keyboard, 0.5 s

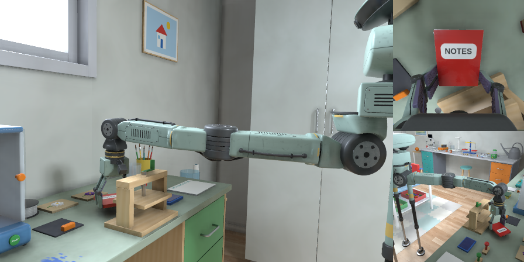R -273 319 982, -4 100 6, 82 0 57, 84. Camera 365, 0 8 100, 100 -3 0

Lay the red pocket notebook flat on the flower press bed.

> r15 x8
